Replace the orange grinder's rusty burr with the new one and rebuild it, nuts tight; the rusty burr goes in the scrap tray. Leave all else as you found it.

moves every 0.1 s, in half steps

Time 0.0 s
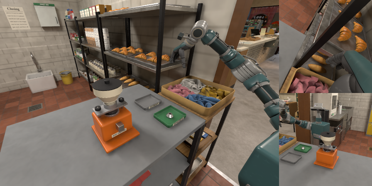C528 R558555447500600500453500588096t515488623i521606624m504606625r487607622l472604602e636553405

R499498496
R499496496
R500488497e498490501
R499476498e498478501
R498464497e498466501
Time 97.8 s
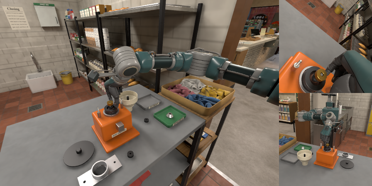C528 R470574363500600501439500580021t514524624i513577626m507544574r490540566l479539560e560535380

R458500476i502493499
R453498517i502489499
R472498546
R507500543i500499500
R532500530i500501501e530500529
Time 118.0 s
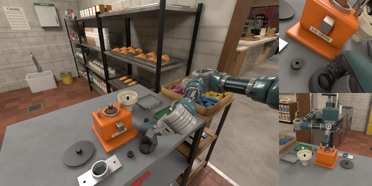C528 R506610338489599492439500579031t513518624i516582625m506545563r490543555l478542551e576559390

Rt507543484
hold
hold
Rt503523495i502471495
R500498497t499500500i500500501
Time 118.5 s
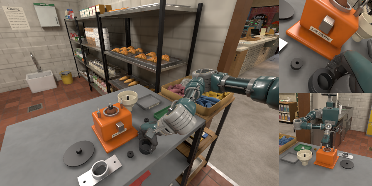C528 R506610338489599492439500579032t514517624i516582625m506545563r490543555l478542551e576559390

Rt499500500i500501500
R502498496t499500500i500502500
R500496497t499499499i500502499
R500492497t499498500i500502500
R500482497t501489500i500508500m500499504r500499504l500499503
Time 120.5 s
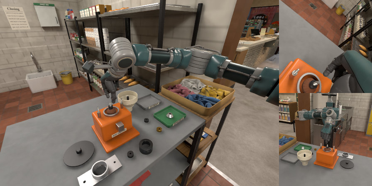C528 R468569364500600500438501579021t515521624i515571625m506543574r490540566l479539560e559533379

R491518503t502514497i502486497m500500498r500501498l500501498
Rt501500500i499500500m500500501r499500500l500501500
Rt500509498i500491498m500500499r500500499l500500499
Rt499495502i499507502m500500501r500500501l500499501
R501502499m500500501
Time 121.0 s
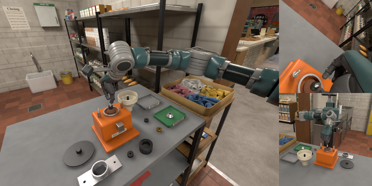C528 R467570365500600500438500579013t515527624i516566625m506543573r490540565l479539559e559534379

R501510499
R501520499
R500528497t500499500
R500532497
R500528497
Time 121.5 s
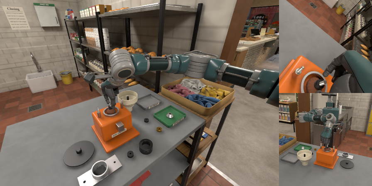C528 R467577365500600500438500579018t515524625i515570626m506543574r490540566l478539560e559537379

R501520499
R502510496
hold
hold
Rt500504500i500496500
Rt500506500i500494500
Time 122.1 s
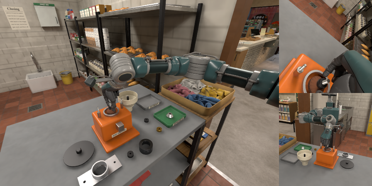C528 R467579365500600500438500579017t515524625i515570626m506543574r490540566l478539560e559539379

Ri500493500
Rt500505500i500493500
Rt500504500i500493500
Rt500504500i501493500
Rt500503499i500495498
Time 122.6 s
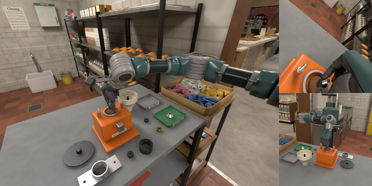C528 R467579365500600500438500579007t515530625i515561627m506543574r490540566l478539560e559539379

Rt501509497i502490496m500500498r500500498l501501498
Rt501514495i502486494m500500497r500500497
Rt501515495i502485495l501500497
Ri502486495m500500497r500500497l501500497
Rt501511497i502488496m500500497r500500497
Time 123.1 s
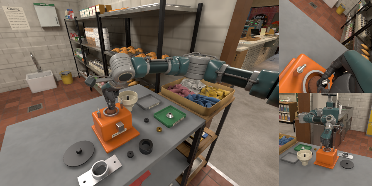C528 R467579365500600500438500579005t515532624i516560625m506544571r490540563l479539556e559539380

Rt501506499i501492498m500500497r500500497l500500498
Rt501505499i501493498m500500497r500500497l500500498
Rm500500497
R500496497m500500497r499501498l500501498
R500478497i501493498m500500497l500501499e497486497
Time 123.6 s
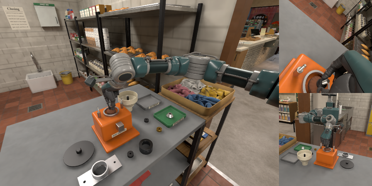C528 R467579365500600500438500579006t515531624i515560626m506544567r490540559l479540553e559539379

R500456497e500474497
R502442496e497468494
R504444496
R517460498
R538482497
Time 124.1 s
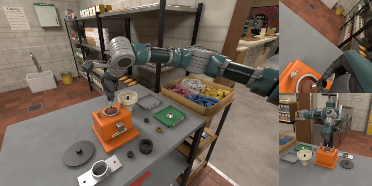C528 R468567365500600500438500579006t515531624i515560626m506544565r490541558l478540553e560532379

R564506494
R585526491
R594544491t501507498r500501500l500501500e564522547
R592556489t501509497i501491497r500502499l500501499
R584568489t502510497i502490497m500501499
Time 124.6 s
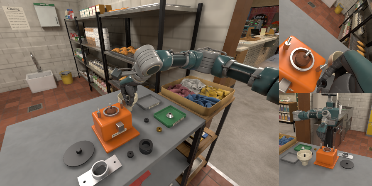C528 R490574364499600500438499579006t515531624i515560626m506544565r490542558l478541553e574536390

R574578490t502511497i502489496m500501498r500501498
R564586492t501510498i501490497l500500499
R554592493t501506498i501494498
R540600495m500500501r500500501l501500500e532546511
R527600496t501506498l501500501e520542503
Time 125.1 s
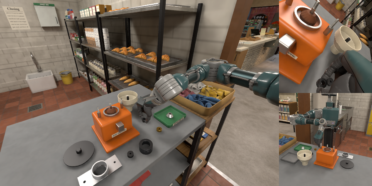C528 R505598362500600500438500579007t515531624i516560625m506545563r490542556l478541551e586549396

R516584496
R507564496
R501540499
R500520497
R500506497
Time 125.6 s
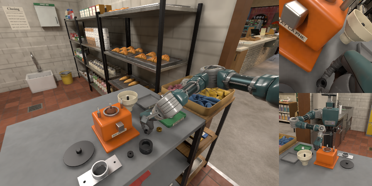C528 R507613362500600500438500579007t516531624i516560625m506545564r490542557l478541552e587556395

Rt500507498m500499501
Rt501509498i501492498
Rt501510498i501490497m500500499r500500499l500500499
Rt501511498
Rt500505500i500498500m500501499
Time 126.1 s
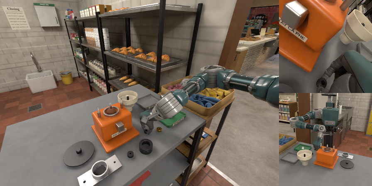C528 R507613362500600500438500579006t515531624i516560625m507545564r490542557l478541552e587556395

Rt500489503i499516503m500500502r500500501
Rt499470502i498532502m500500504r500499504l500500501
Rt499463499i499535500m500499508l500499503
Rt500471498i500532496m500499505r500498507l501498507
Rt501481497i501518496m500500506r500499505l501499504
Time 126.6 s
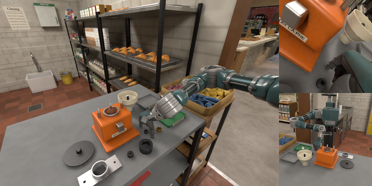C528 R507613362500600500438500579056t514499626i514595627m507544570r490541561l478540555e587556395

Rt501486496i501512496m500500504r500499505l500500502
Rt501489496i501505498r500500502l500500502
Rt500493498i500502500l500499503
Rt499500500i500502499
hold
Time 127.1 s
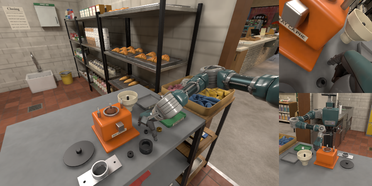C528 R508613362500600500438500579075t515484622i515605624m507544574r490540566l478539559e587557395

Rt500503501
hold
R500494497t501511502i500489502
R500482497t500516502i500483500
R500460497499498501500t500516499i500483495
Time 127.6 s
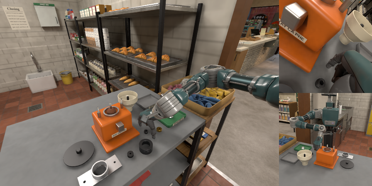C528 R507611362500600500438500579054t515499624i515591624m507544574r490540566l478539560e587556395

R500428500491492508500t500512493i500487488e525464512
R496400501484486512500t500512485i501489484
R491388503483484514500t501510485i500496493
R482390501483482514500t500505491i500497494
R470392501481482515500t500501498i499500500
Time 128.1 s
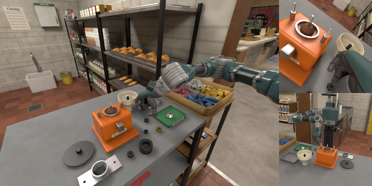C528 R504584362490598485428503569031t516515609i516578609m507544574r490540566l478539560e595546399

R455398502481482515500t499503500i500496499m500500499r500500499l501500499e506468503
R438412504481484515500t500500499i500501500m499500500r499500500l501500500e487476498
R421434504481484515500t500503499i500497499m500500499r500500499l500500499e468492492
R404468503481482515500t501506499i501495498m500500497r500500497l500500498e452508488
R397498505483482514500t500508499i501492498l501500497
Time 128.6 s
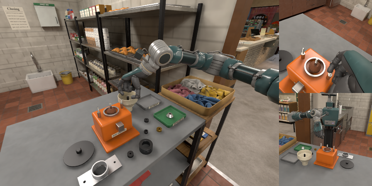C528 R483567363482592466417504556025t516519608i516574608m506544572r490540564l479539558e590542397

R398526506484484515500t500499499i500502500m500500501r500500501l500500501
R414542505484486515500i499505500l500500502
R443550502488490511500
R472540499493494507500m500500501r500500501
R490522498
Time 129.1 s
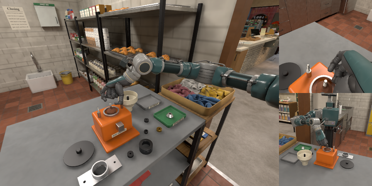C528 R467577364478586454412502547029t516517607i516577608m506544574r490540566l478539559e580551393

hold
hold
hold
hold
R500510494
R499520493
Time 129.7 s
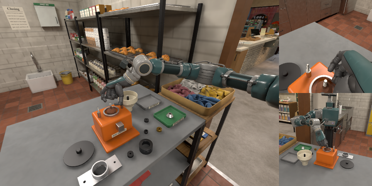C528 R467578364477586454412502547029t516517607i516577607m506544574r490540566l478539559e580552393

R497528494
R500532497
R501530499
R503524497
R500520497e503502500
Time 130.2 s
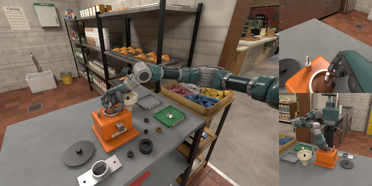C528 R467585364477586454412502547029t516517607i516577607m506544574r490540566l478539559e580556392

R500518497e503502500
R500518497
R500524497
Rt500506500i501495501
R499524496t500512500i501489501
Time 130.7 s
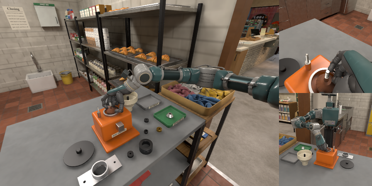C528 R467586364476586454412501547028t518517607i517577607m506544574r490540566l478539559e580556392

Ri501489501
Rt499503499i499499500
Rt499506498i500497498m500500498r500501498l500501498
Rt499511496i501491495m500500497r500500497l501500497
Rt499512496i501489496m500500497l501501497
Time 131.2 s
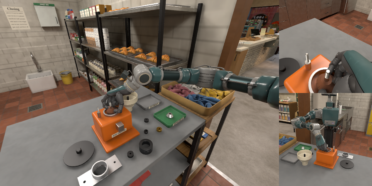C528 R466587364477586454412501547021t518522606i517571606m506544572r490540564l478539558e580556392

Rt500515496i502487496m500500497r500500497l501501498
Rm500500497r500500497l501500498
R502516496m500500497l500500498
R500514494m500500497r500500497l500500498
hold
Rt499516495m500500497r500501497l500501498
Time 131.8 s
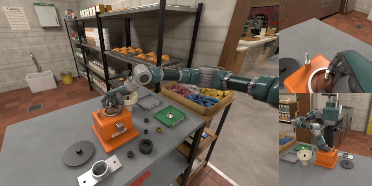C528 R466587364477586454412501547021t519522606i518571606m506544566r490540559l479540553e580556392

hold
Rm500500497l500501498
R500512494m500501498r499501499
R500508494
R500504494
R500500494r500501499
R502494496
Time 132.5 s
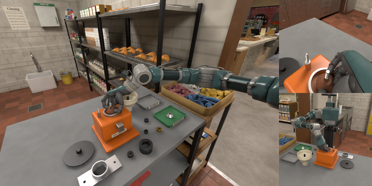C528 R466587364477586454412502547021t518522607i518571607m506545563r490542557l478541551e580556392

R502488496
R502478496t500513495i501488496m500500499r500501499
R500468497t501511496i501490496
R500464497t501513495i502488495
R500464497t500509497i501492497l500501499
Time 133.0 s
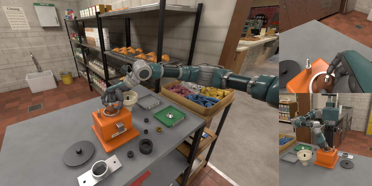C528 R466581364477586454412502547021t517522607i517571608m506545562r490543556l478541551e580554393

R500462497t500510497i501491497
R500460497t501508497i501492497
R500458497t501507498i501494498
R502460496
R508466506500504500500t500507497i501493497
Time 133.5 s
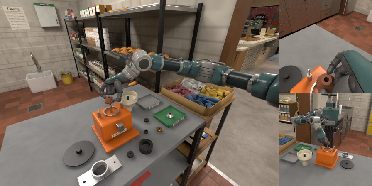C528 R466571364477586454412502547021t517523607i517571608m506545562r490543555l478542550e579549392

R521478522500512500500t500509497i501492497
R537488545501522501500t501510496i502490496e543492519
R554500565500532500500t501512496i502489495e563492526
R563510578500538500500t501514495i502487494
R566518581500540500500t501515495i502486494
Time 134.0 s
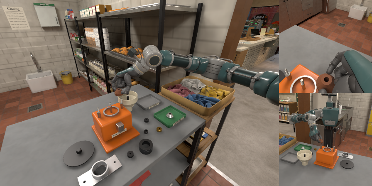C528 R477569378467586461425502566021t517523607i517571608m506545562r490543555l478542550e591547398

R565520579500538500500
R563522578500538500500t501516494i503485493
R563526578501540499500i503485494e562502510
R562530576501540499500
R560532578500540500500
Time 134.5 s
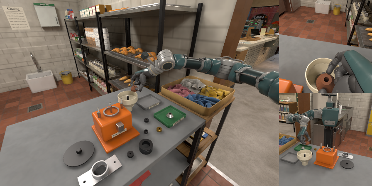C528 R493576400455586475453501589020t517523607i518571608m506545562r490543555l478542550e609549401

R559538576500538500500
R558544572500538500500
R558550569501540499500
R552560563501540499500e527516496
R545570556500540500500e516518496
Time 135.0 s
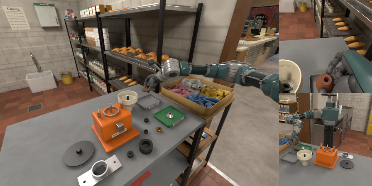C528 R508589421449586492488502599020t517523607i518571608m506545562r490543555l478542550e619554401

R534574542500536500500e504524496
R522572523501530499500e493528496
R510552507501520499500e489520497
R503524500
hold
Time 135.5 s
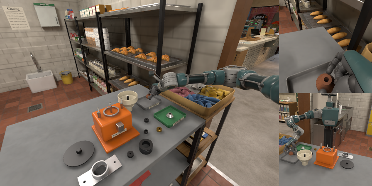C528 R513605428449586504511502599020t517523607i518571608m506545562r490543555l478542550e619559400

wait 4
R500496497
hold
hold
hold
R497510497
R494524497
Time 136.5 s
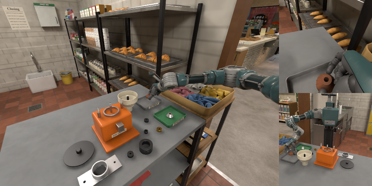C528 R513605428449586504511501599020t517523607i518571608m506545562r490543555l478542550e618559400

R496536496
R500538497
R503534497
R501522499
R500510497
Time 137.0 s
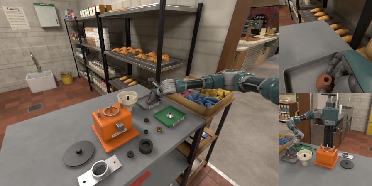C528 R512614428449586504511502599020t517523607i518571608m506545562r490543555l478542550e617563399

hold
Rt502516494
hold
Rt502512496i501488495
Rt500504499i500496499
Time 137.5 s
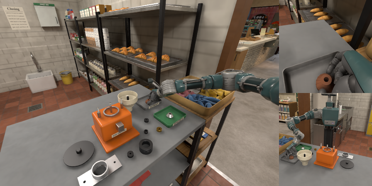C528 R512614428449586504511501599021t518522607i518571608m506545562r490543555l478542550e617563399

R500498497t499500500i500501500
R500496497t499499500i500502500
R500494497t499498500i500503500
R500482497t499496500i500503500m500500501
R500472497t498495500i499505500m500499505r500499502l500499501
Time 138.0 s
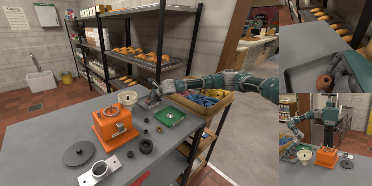C528 R512613428449586504511501599024t517520607i517574608m506545562r490543555l478542550e617563399

R500466497t499496500m500498507r500498506l500499504
R503466494i499502500m500498508r500499505l501497507
R512468486500504500500m500500506r500499507l501499504
R522470471500508500500m500501504e514484503
R537476449500512500500m500501503r500499504l500500502
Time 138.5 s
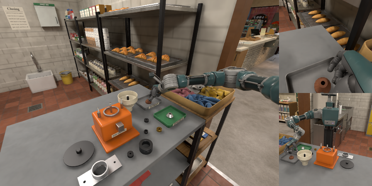C528 R515605426449586506513502599029t516517607i516577608m506543572r490541564l478540556e619559400

R551478429500514500500r500500502
R558484419500516500500
R560488418500518500500r500500501l500500501
R559492416500518500500l501500501e516498499
R559494416499518499500
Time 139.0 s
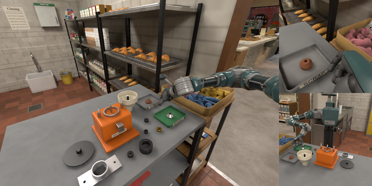C528 R530601406450586513528501596029t516517607i516577608m506544574r490540566l478540558e625559399

R557500421499516499500
R551508429499514499500l500499501
R535514450500510500500
R519518471500508500500
R509514486
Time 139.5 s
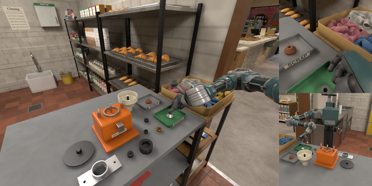C528 R541603392452586519539502592029t516517607i516577608m506544574r490540566l479539560e625562398

hold
R500500497
hold
R500502497
R500514497
R497530497
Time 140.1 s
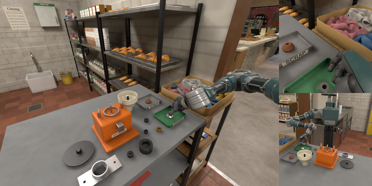C528 R541606391452586519539502592029t516517607i516577608m506544574r490540566l479539560e625563398

R497542497e500510497
R500546497e503510497
R501540499e503510497
R500530497
R500516497
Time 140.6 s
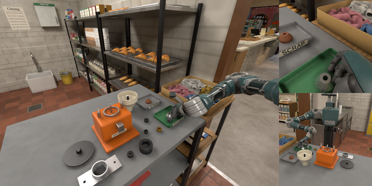C528 R541616391452586519539502592029t516517607i516577608m506544574r490540566l479539560e625566397

hold
hold
Rt500504499i500497500
Rt501509499i501492500
Rt501512499i501488500
Rt500501500i500499500
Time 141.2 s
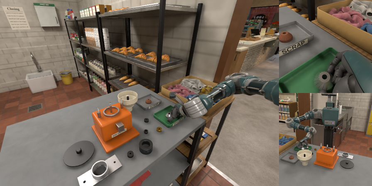C528 R541616391452586519539502592021t517522607i517572608m506544574r490540566l479539560e625567397

Rt500505498i501496497m500500498r500500498l500501498
Rt501511496i502490495m500500497r500500497l501500497
Rt501513496i502488495m500500497l501501497
Rt500509498i501489497m500500497r500500497l501501497
Rt500506499i500493499m500500497r500500497
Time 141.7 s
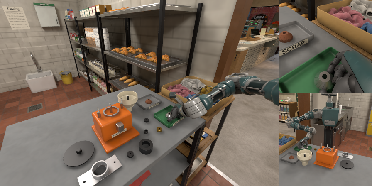C528 R541616391452586519539502592020t517523606i517572607m506544571r490540563l479540556e625567397

Rm500500497r500500497l500500498
Ri501494498m500500497r500500497l500500498
Rm500500497l500500498
Rm500500497r500501497l500501498
hold
R501500499m500500497r500501498l500501498
hold
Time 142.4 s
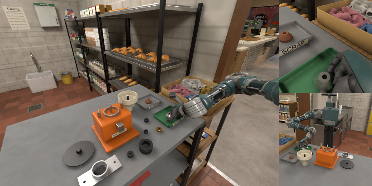C528 R541616391452586519539502592020t517523607i517572607m506544564r490541557l478541552e625567397

hold
R500500497m500501499r499501499
hold
R500486497
R500462497
R494440497501492499500
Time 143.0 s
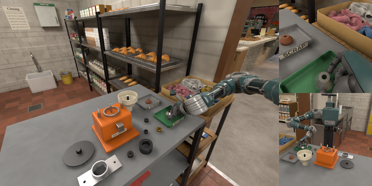C528 R541612391452586518539502592021t516523607i517572607m506545562r490542556l478541551e625566398

R486430494501478499500
R475430491500466500500t501508497i501492497r500501499
R465432486500464500500t501510497i501491497
R457438483500464500500t501511496i502489496e504468507
R449442482501462501500t501513496i502488496e497470506
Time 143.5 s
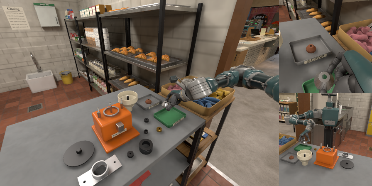C528 R532594388449586503509502600021t517523607i517572607m506545562r490543556l478541551e627558399

R447446482501462501500t501514495i502486495e494474506
R445448480500462500500t501515495
R442450480499464501500
R441452479499464501500
R441454479500464500500
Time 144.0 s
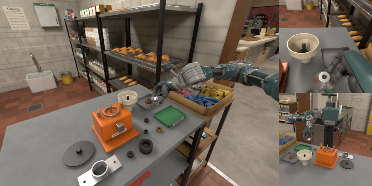C528 R517581383451586486475502597021t516523607i517572608m506545562r490543556l478541551e622552401

R440456477501462501500
R437458477501462501500
R437462477500464500500
R435462479500464500500e459484500
R435464476499464501500e453484498
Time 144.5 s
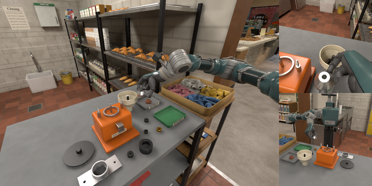C528 R500571377459586470444502583021t516523607i517572608m506545562r490543556l478541551e611549401

R434466474500464503500e452488496
R433470476501464501500
R430472476501464501500
R428476474500464500500
R430484473500464500500
